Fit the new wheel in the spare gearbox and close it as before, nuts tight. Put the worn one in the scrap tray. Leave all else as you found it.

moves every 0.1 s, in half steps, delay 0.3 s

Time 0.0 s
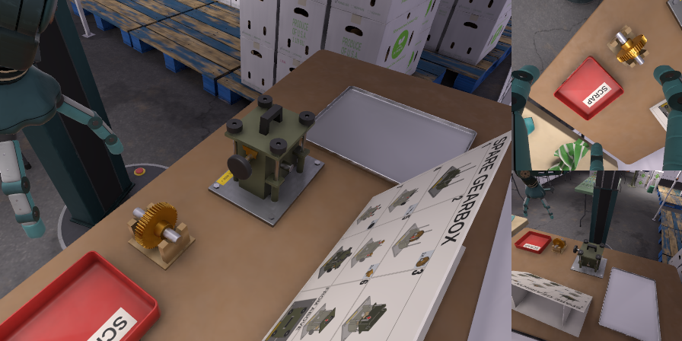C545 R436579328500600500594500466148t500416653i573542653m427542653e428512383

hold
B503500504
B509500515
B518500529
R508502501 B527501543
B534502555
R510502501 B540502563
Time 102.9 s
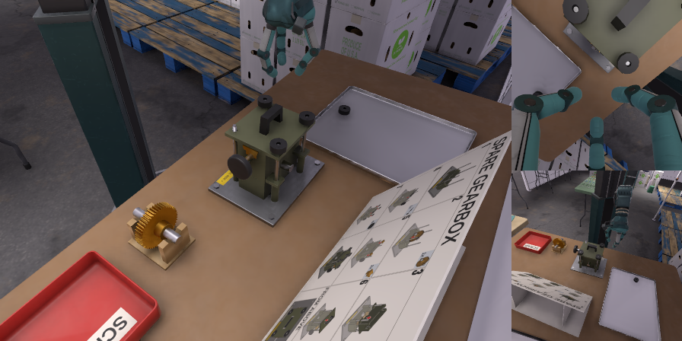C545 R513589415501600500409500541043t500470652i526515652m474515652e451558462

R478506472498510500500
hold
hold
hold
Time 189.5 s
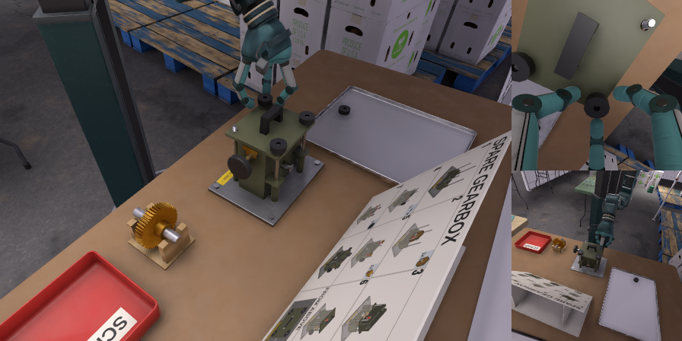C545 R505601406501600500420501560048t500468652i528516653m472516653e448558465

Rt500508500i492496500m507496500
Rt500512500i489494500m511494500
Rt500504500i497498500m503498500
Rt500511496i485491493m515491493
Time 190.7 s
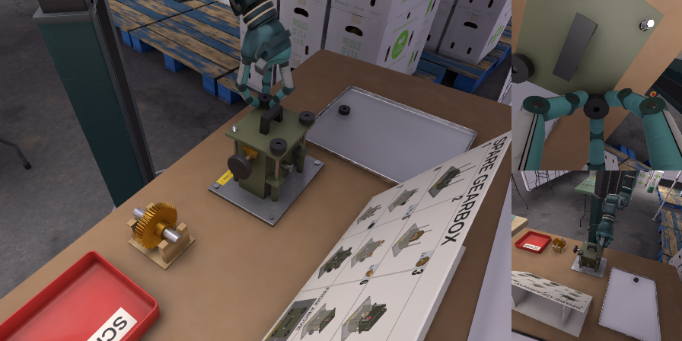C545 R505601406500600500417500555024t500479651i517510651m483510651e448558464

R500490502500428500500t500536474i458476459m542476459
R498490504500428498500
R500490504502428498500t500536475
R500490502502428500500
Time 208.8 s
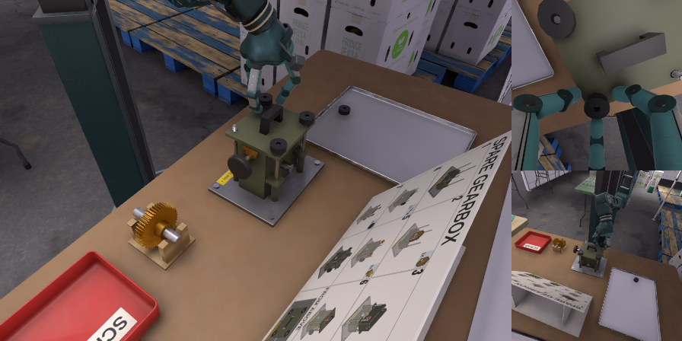C545 R505601406500600501401500512046t500469652i527516653m473516653e450557460

R502500500498534498500
hold
hold
Rt500502500i497499500m503499500
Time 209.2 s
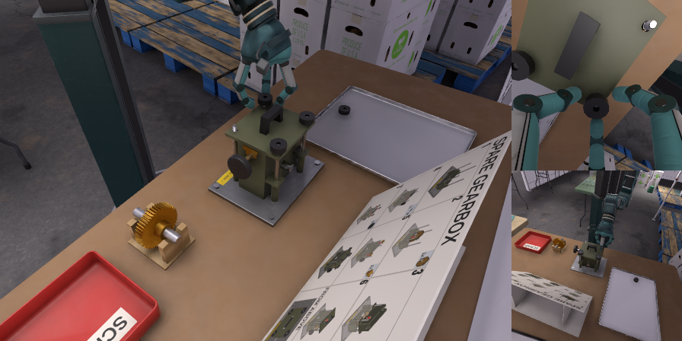C545 R505601406501600500420501560046t500469652i527516653m473516653e448558465

Rt500508500i493496500m507496500
Rt500511500i489494500m511494500
Rt500504499i495497498m505497498
Rt500517493i478487488m522487488
Rt500530482i463479471m536479471
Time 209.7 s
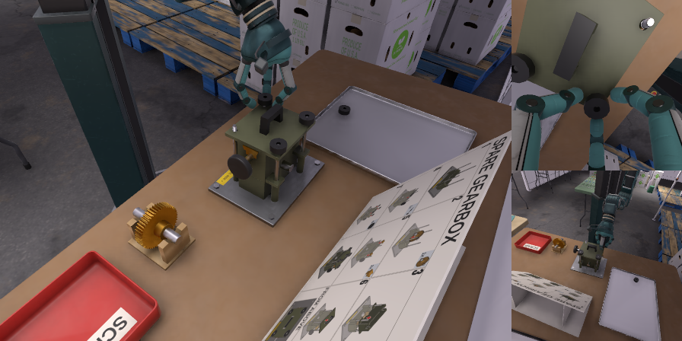C545 R505601406501600500420501560033t500476652i521512653m478512653e448558465

R500498500t500539473i455474457m544475458
Rt500534478i460477466m538478467
R502496500500498500500t500529482i466480474m532481475
R502492500500484500500t500528484i468481476m531482477
R500488500500468500500i467481475
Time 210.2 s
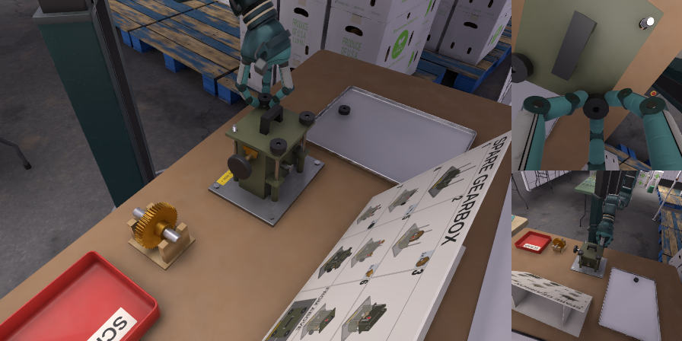C545 R505601406500600500420500559023t500479651i517510651m484509650e448558465

R500488500500450500500t500532480i463478469m535479471
R500490500500436500500t500535476i460476463m539477465
R500488500500428500500t500538472i457475457m542475459
R502488500500428498500i458475458m541476460
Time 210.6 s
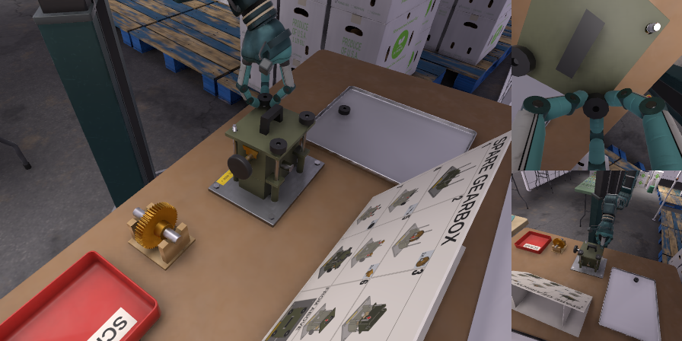C545 R505601406500600500411500545023t500479651i517510651m484509651e448558464

R502490500500428498500i458475458m541476460
R502488500500428500500t500538473i458475458
R502490502500428500500
R502490502500432500500
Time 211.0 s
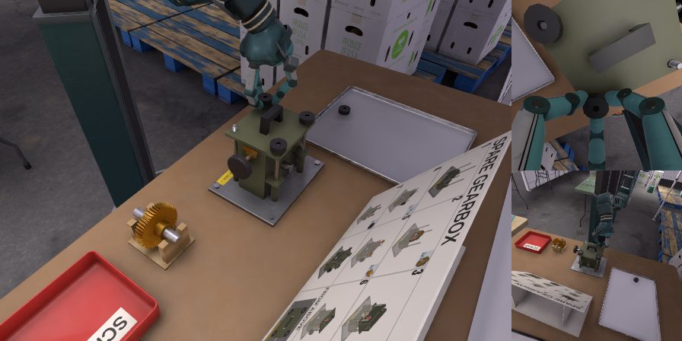C545 R505601406500600500400500493023t500479651i517510651m484509651e452557458

R502490502502458500500
Ri458474458m541475460
R500490504500498500500i458474458m541475460
Ri458474459m541475461
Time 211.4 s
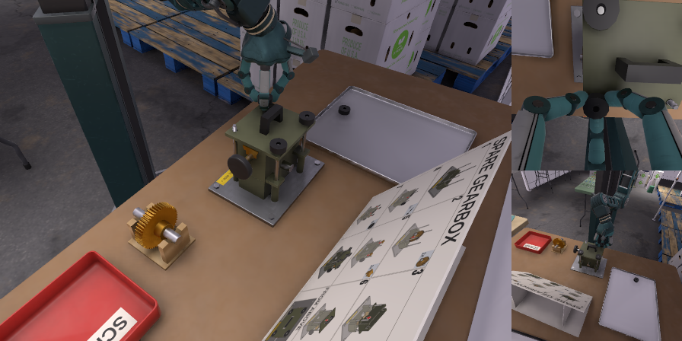C545 R505601405500600500416500445023t500479651i517510651m484509651e456556451

Ri458474459m541475461
R498504500t500534478i462476466m537477468
Rt500530482i467478473m532480475
R498498500500504500500t500535476i462475465m537477466
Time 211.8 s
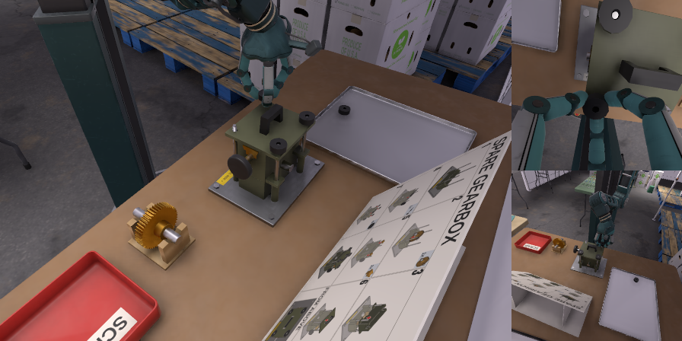C545 R505599406501600500418500443022t500479651i517510651m484509650e456556451

R498490500500506500500t500539472i459474458m541475460
R500482502500508502500t500535477i463476466m536477468
R504478506500510502500t500530482i468478474m531480476
R513476515500516500500t500529483i469479476m530480477
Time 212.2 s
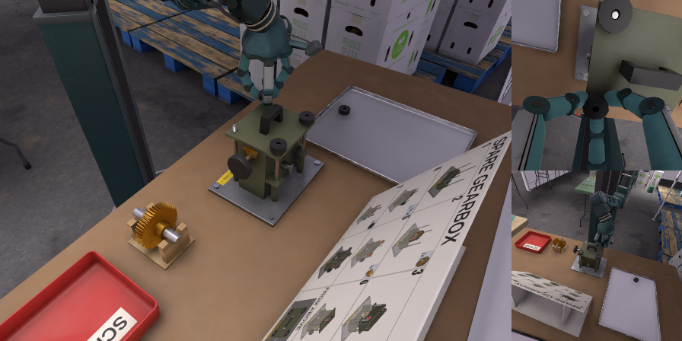C545 R505598406501600500417500444023t500479651i517510651m484509650e456556451

R524476526502522500500i469479476m530480477
R539484539500524500500i469478475m530480477
R556500552500526500500i469478475m530480477
R569516557500526500500i469478475m530480477
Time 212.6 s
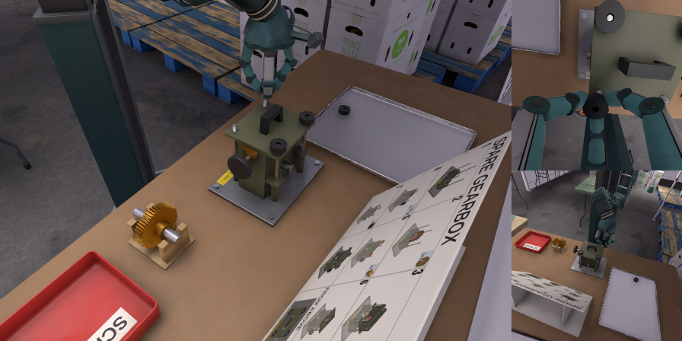C545 R507594408500600500412500453023t500479651i517510651m484509651e456556452

R575526556500526500500t500531481i467477473m532479475
R574534552500522498500t500534477i464475467m535477469
R574544546500514498500t500537473i461474461m539475463
R571552541500510498500t500539472i459473459m540474461
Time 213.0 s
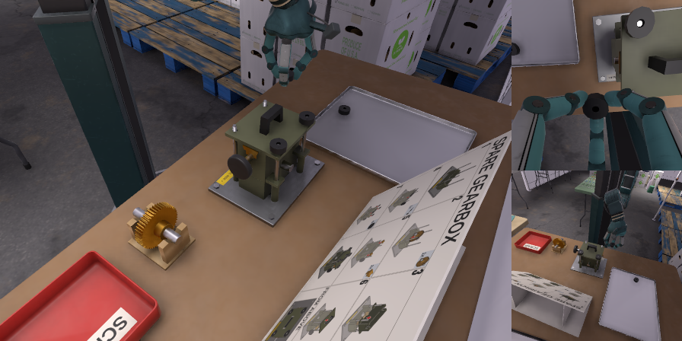C545 R520595419499600500404499471023t500479651i517510651m484509651e457556457

R569556537500508498500i459473459m540474461
R569560535500506498500i460473459m540474461
R569562535500506498500i460473459m540474461
R561564533500506498500i460473459m540474461
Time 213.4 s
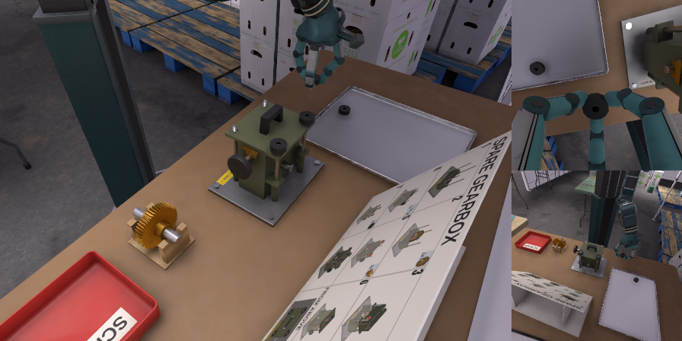C545 R536605429499600500402499482022t500479651i517510651m484509650e463556458

R546568526i460473459m539474461
R530568520500502498500i460473460m539474462
R515564513i460473460m539474462
R507556508i460473460m539474462
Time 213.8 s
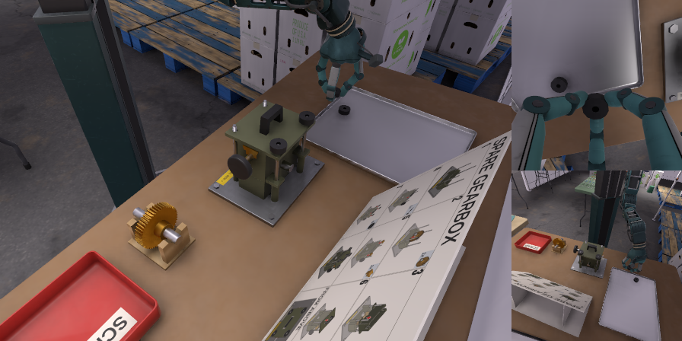C545 R550619437499600500401499486022t500479651i516510651m484509650e473553457

R502544504i460473460m539474462
R500532502i460473460m539474462
R502522500t500537474i462473463m537475465
R502516500t500532479i467476471m532477473
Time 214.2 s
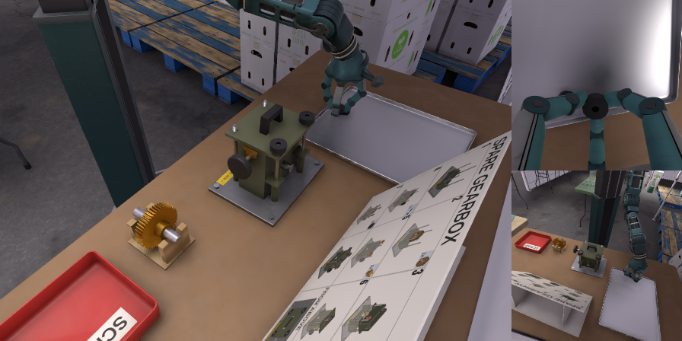C545 R553632440499600500401499487022t500479651i516510651m484509650e478551456

R500512500t500529482i471477476m528479478
R500508500t500530481i471477476m528479478
Rt500531481i471477476m528479478
Rt500532480i469476474m530478476
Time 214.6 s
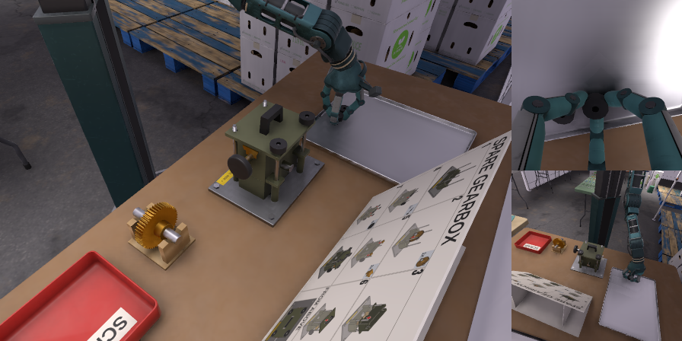C545 R554637440500600500401500487023t500479651i517510651m484509651e480550456

Ri469476474m529478476
Rt500531481i471477477m528479479
Rt500517492i484487490m515488491
Rt500499500i499500500m501500500
Ri501500500m499500500
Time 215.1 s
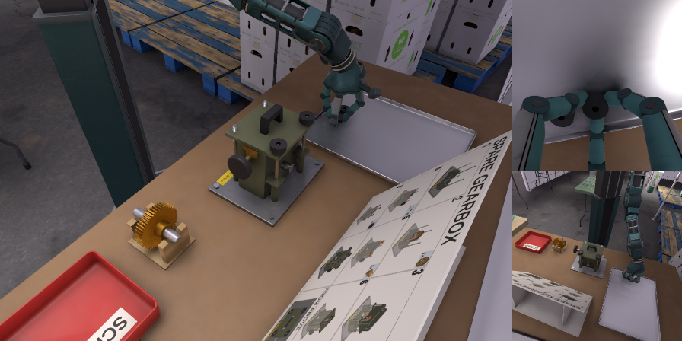C545 R554637440500600500401500487023t500479651i517510651m484509651e480550456

Rt500499500i501501500
Rt500499500i501501500m499501500
Rt500498500i502501500m498501500
Rt500492500i508505500m492505500
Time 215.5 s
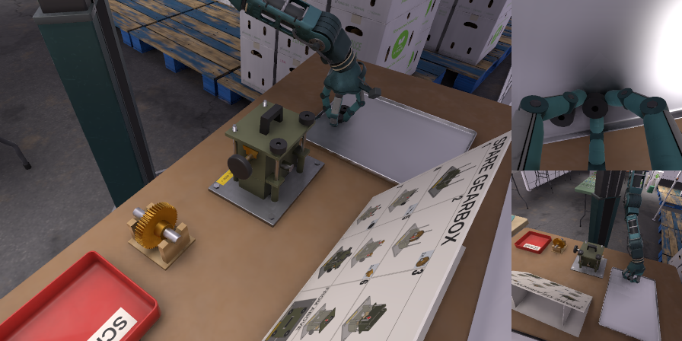C545 R554637440500600500401500487027t500476651i519511651m482510651e480550456

Rt500490501i510506501m490506501
Rt500490501i511506501m489506501
Rt500492501i508505501m491505501
R500494500t500498501i504502501m495503501
R500476500t500507499i492495498m509495498
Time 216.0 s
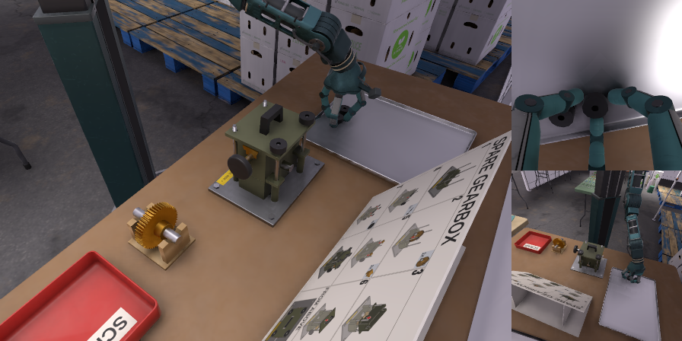C545 R554637440500600500401500487042t500469652i525514651m475514651e480550456

R500462500t500523492i473484488m527484488
R498458500t500535483i459476473m542476473
R498468500t500495502i507504503m493504503
R500486500
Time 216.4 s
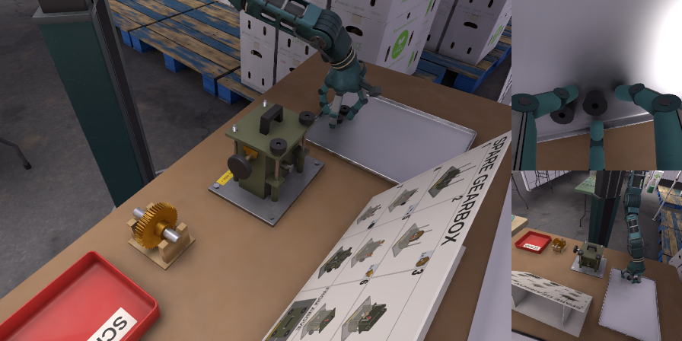C545 R554634440500600500401500487043t500469652i525515651m475515651e478551456

hold
hold
hold
hold
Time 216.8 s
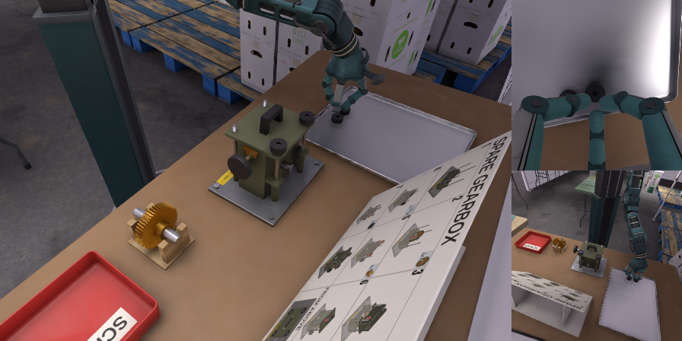C545 R554629440500600500401500487034t500473652i521512651m479512651e476552457

R490464481500508500500
R481430461500516500500
R472422452500518500500
R468426450500520500500
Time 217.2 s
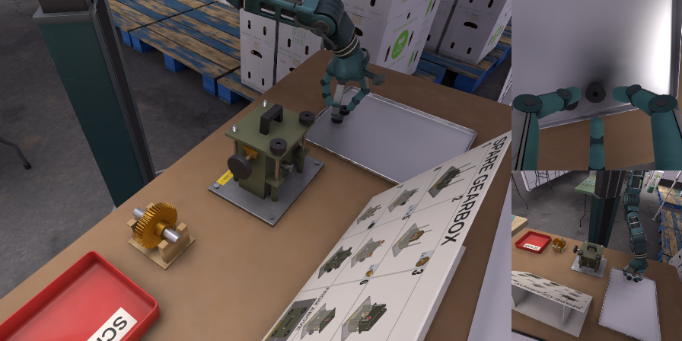C545 R553628439500600501401500488046t500469652i527516652m473515652e475552457

R468432446500524502500
R468436444500528502500
R467436440500530502500
R467438438498530502500
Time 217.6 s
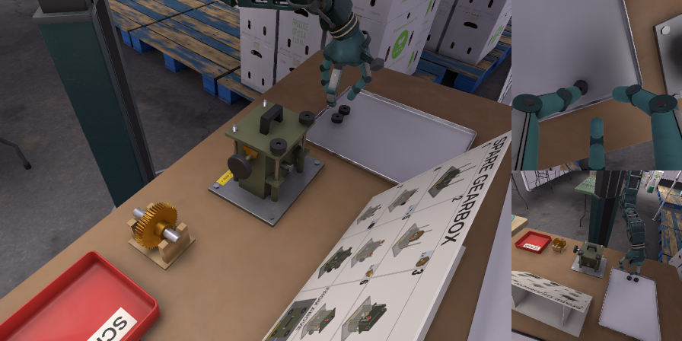C545 R547611429501600500400501503046t500469652i527516652m473515652e469554456

R469444438498530502500
R469450440500528500500
R467464442500526500500
R466480445500522502500
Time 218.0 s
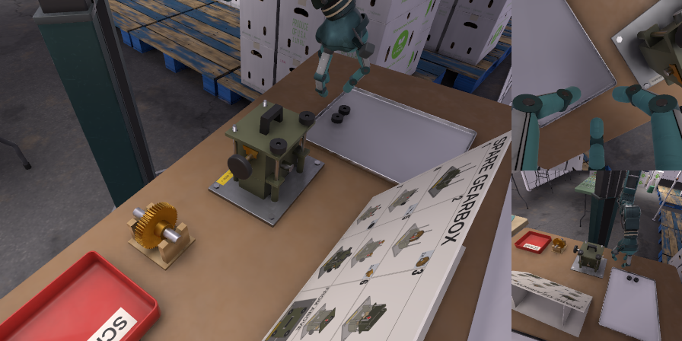C545 R540597415500600500403500525046t500469652i527516652m473515652e468554453

R466496447500520502500
R466504447498520500500
R466508449498518500500
R470510452500516502500
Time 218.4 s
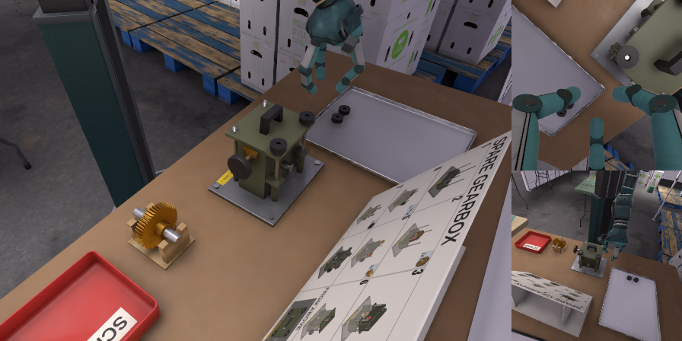C545 R533590403500600501410500543046t500469652i527516652m473515652e467553449

R482506469500510502500
hold
hold
hold
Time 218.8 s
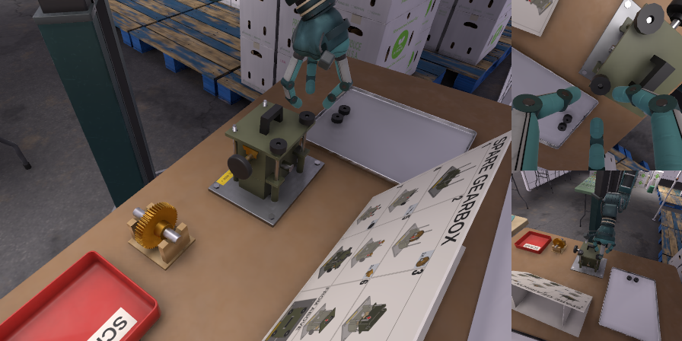C545 R526592392500600501416500555046t500469652i527516652m473515652e466553446

hold
R500512502500502500500
R500526502
R500530500
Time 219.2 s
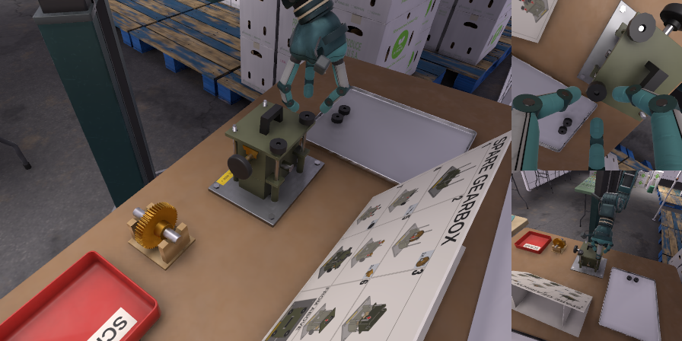C545 R525592391500600500416500555046t500469652i527516652m473515652e466553446

R500528500500502498500
R500528500
R500528502
R500516502
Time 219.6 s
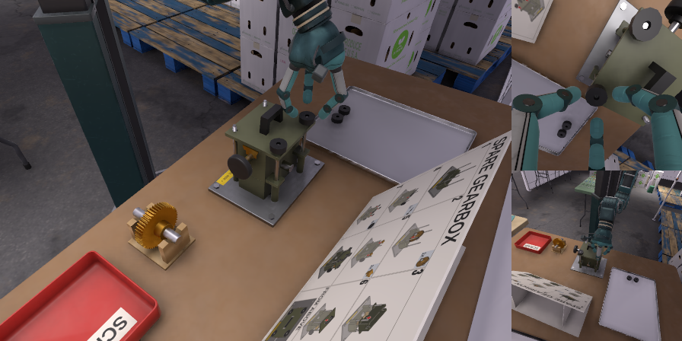C545 R525597391500600500417500556046t500469652i527516652m473515652e465553447

hold
R500502500
hold
hold
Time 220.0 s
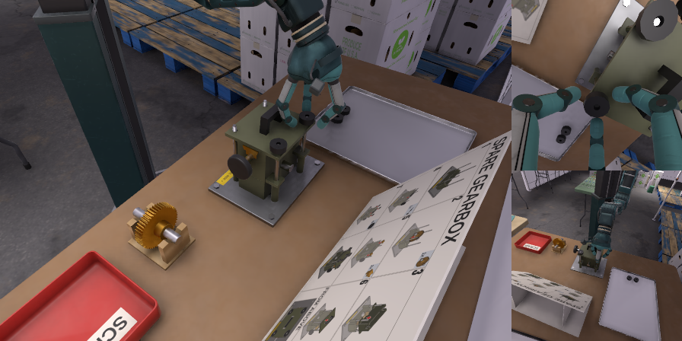C545 R525602392500600500417500556046t500469652i527516652m473515652e465554448

Ri501500501
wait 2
Rt500504500i497498501m504498500
Rt500510500i492496500m508495500
R500502500t500512500i490494500m510494500
Rt500503499i496497499m504498499
Rt500514493i482489490m518489490
Rt500529482i465480473m534480473
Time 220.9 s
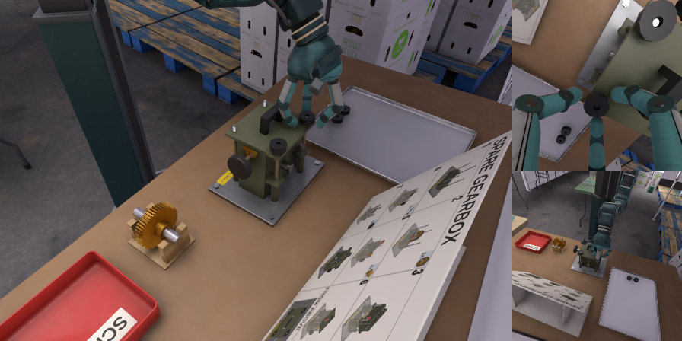C545 R525602392500600500417500556034t500475652i522513652m478513653e465554448

Rt500532480i462478469m536479470
Rt500527484i467481475m530483477
R500498500500494500500t500528484i465480473m531482476
R500498500500474500500
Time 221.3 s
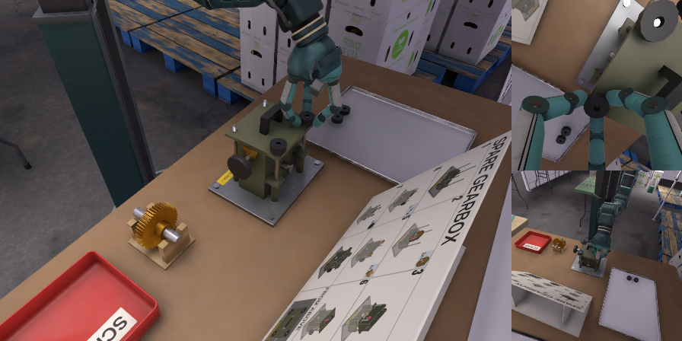C545 R526602392500600500417500556024t500479651i518511651m484509650e465554448

R500498500500456500500
R500498500500450500500t500527484m531482475
R500498500500450500500
R500498500500452498500
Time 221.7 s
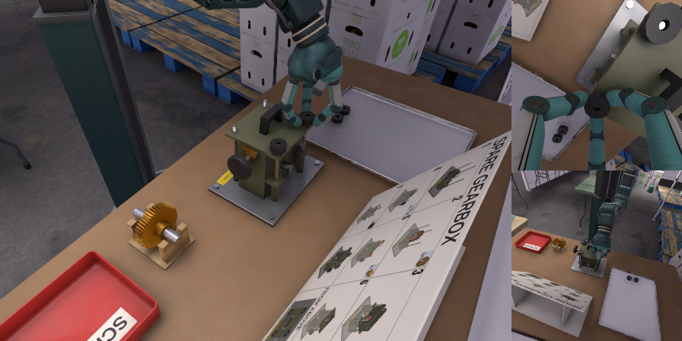C545 R526602392500600500411500545023t500479651i518511651m484509650e465553447

R500498500500452498500
R500498500500450500500t500529483i463478470m533481473
R502498500500450500500
R502498500502452500500
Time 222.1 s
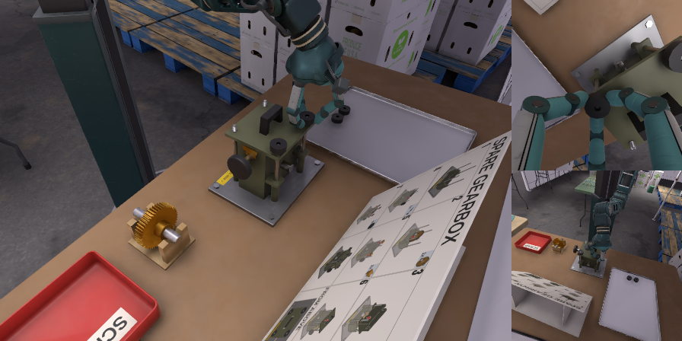C545 R525602392500600500400500509023t500480650i519511651m484509650e466552443

R502498500502450500500t500532479i460476464m537479467
R502498500500450500500t500535475i457474458m540477461
R502498500500452500500t500535476
R502498500500452500500m540478462
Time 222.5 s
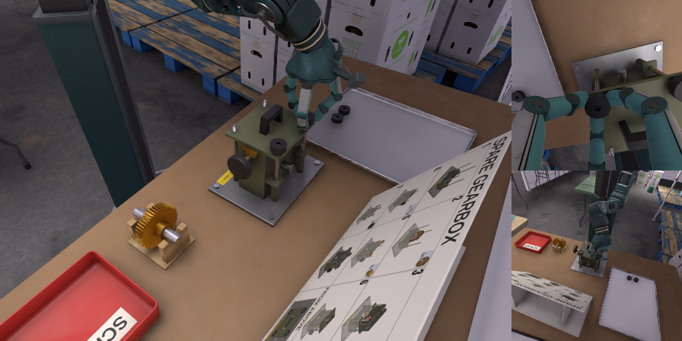C545 R525602392500600500404500471023t500480650i519511651m484509650e468550438

R502498500500458500500
R504498500500478500500
hold
hold
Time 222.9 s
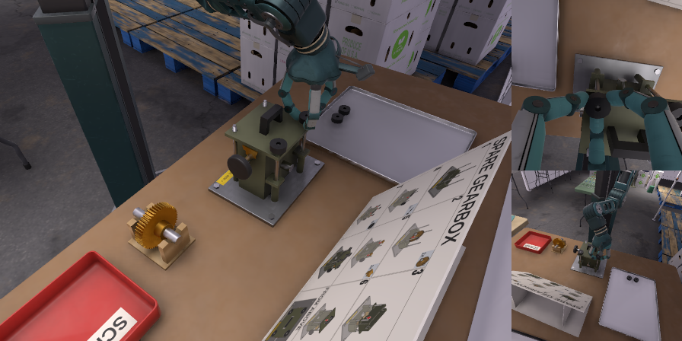C545 R525602392500600500421500438023t500480650i519511651m485509650e472547433

R504498500500500500500t500522488i470482479m528485481
Rt500504499i494496498m506497498
Rt500499500i500500501m499500500
Rt500499500i501500500
R502500500t500499499i501501499m499500499
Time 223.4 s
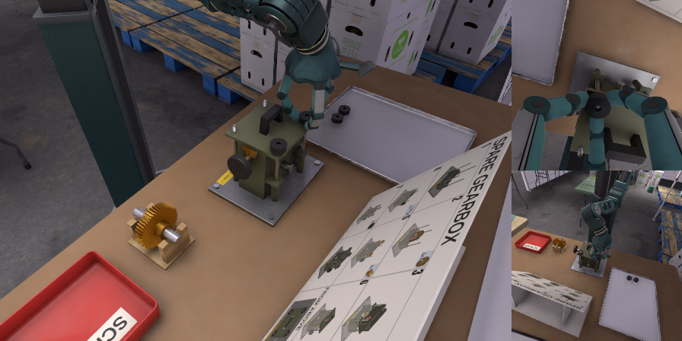C545 R525602392500600500425500433023t500480650i519511651m484509650e472546433

Rt500498499i501501499m500500499
Rt500493500i505503500m494503500
Rt500492501i506503501m492505501
Rt500494502m492505502
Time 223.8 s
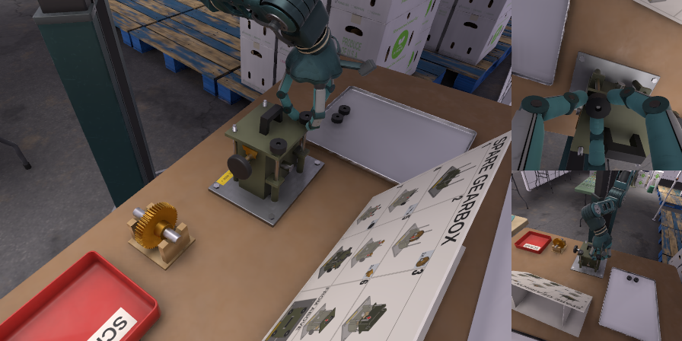C545 R526602392500600500425500433029t500478650i521512651m481511651e472546433

Rm496503502
R500500500500506500500t500499501
R500502500500518500500
R498502500500540502500t500499500
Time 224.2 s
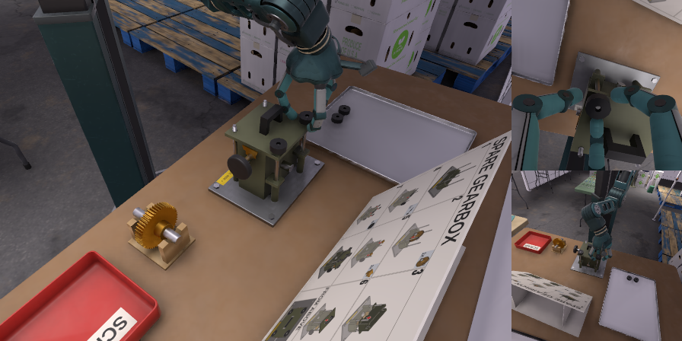C545 R526602392500600500425500434044t500470652i526515652m474515652e472546433

R498502500500572502500
R500502502500596500500m499501500
R500502504500602498500
R500502504498604498500
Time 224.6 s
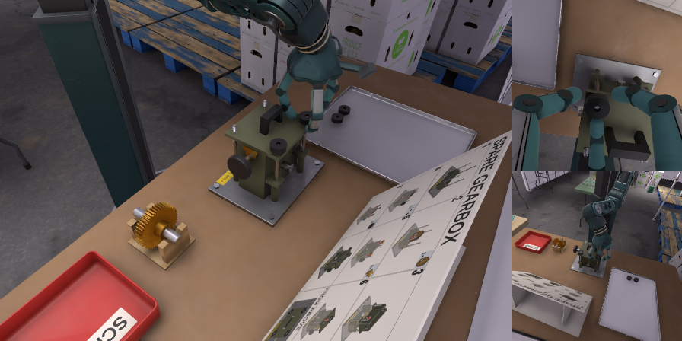C545 R525602391499600500412499453045t500469652i527515652m474515652e469549436

R500502502498606500500
R504500500498590500500i501501501
R504500500498548498500
hold
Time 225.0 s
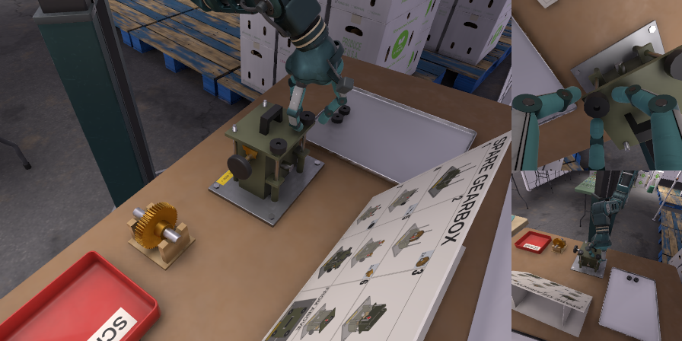C545 R525602392499600501404499528045t500469652i526515652m473516652e465553446

R498502500
hold
Rt500504500i497498500m503498500
Rt500509500i492495500m508495500
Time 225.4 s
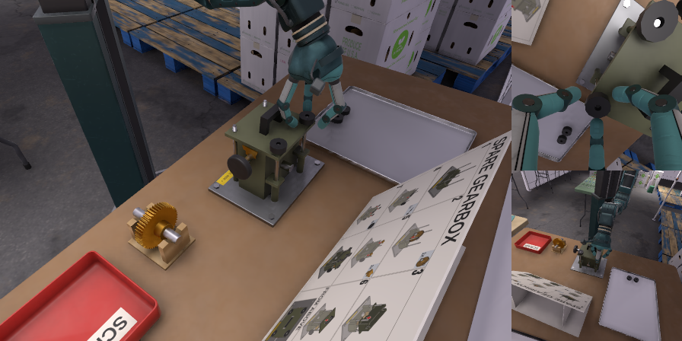C545 R526602391500600500418500557046t500469652i527516652m473516652e465554448

Rt500511500i490494500m510494500
Rt500504499i497498499m503498499
Rt500514494i482490491m518490491
Rt500528484i466480475m534480475
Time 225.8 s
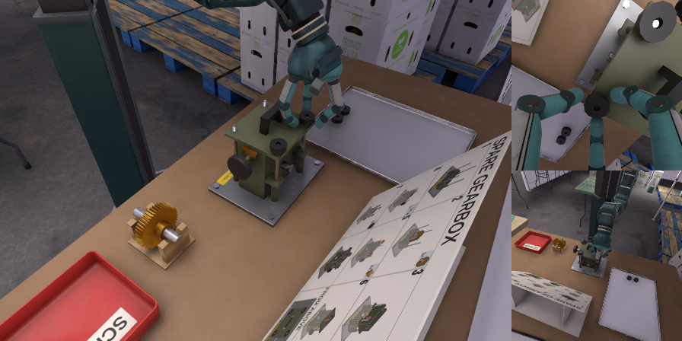C545 R525602391500600500418500557031t500476652i521512652m479512652e465554448

Rt500533479i461477467m538478468
Rt500527484i466480475m532481476
R502498500500486500500t500527484
R500498500500454500500
R500498500500426500500
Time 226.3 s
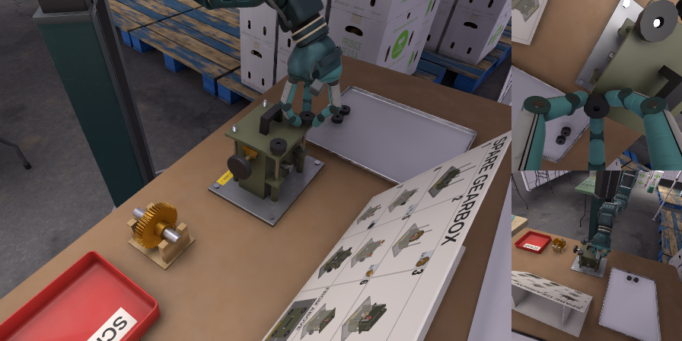C545 R525602392500600500417500556023t500480651i518510651m483510650e465554448

R502498500500414500500
R502498500502412500500t500531481i463478470m535480471
R502498500502412500500t500534478i460476464m539478466
R502500500500414500500t500537474i457475458m542476460
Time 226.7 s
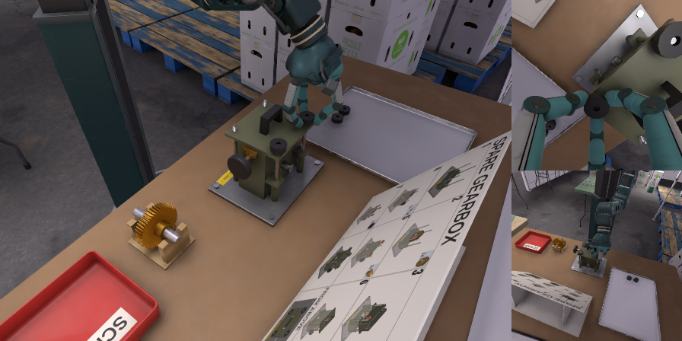C545 R525602391500600500402500520023t500480651i518510651m483510650e466552444

R504500502500414500500
R504498502500428500500
R504498502502460500500i457475458
hold
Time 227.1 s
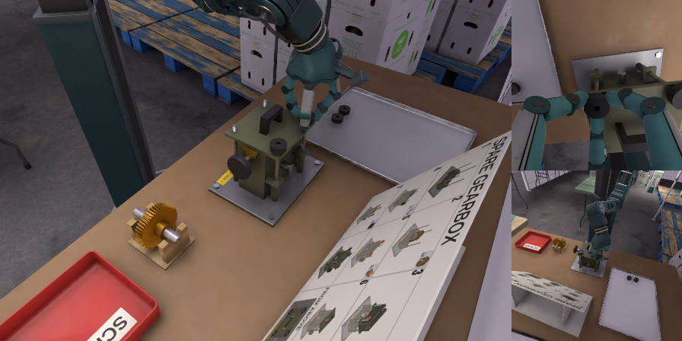C545 R525602391500600500411500455023t500480651i517510651m483510650e470548435

hold
Rt500532479i461477466m537478467
Rt500515493i481489490m518489490
Rt500499500i499500500m500500501
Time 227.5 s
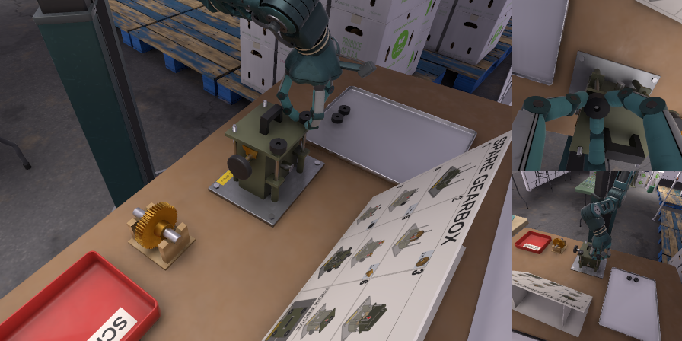C545 R525602391500600500425500434023t500480650i518510651m483510650e472546432

Rt500499500i501500500m499500500
Rt500498500i501500500m499500500
Rt500498500i501500499m500500499
R502502500t500496500i503502499m497501499
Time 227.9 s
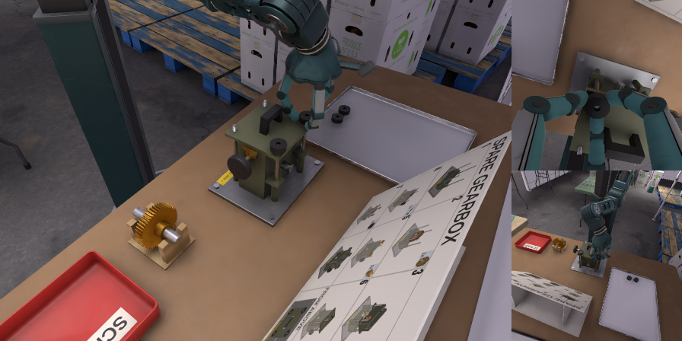C545 R525602391500600500425500434027t500478651i520511652m481511652e472546432

R500502500t500493501i506503500m494503500
Rt500494501i507504500m493504500
Rt500495501i504503501m494503501
Rm497501501
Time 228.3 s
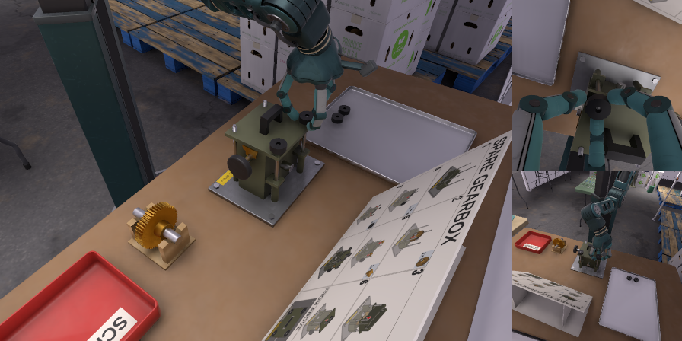C545 R526602392500600500425500434035t500474651i523513651m478513651e472546432

R498500500500512500500
R498500500500526500500
R498502500500556500500t500499500
R500502500498586500500
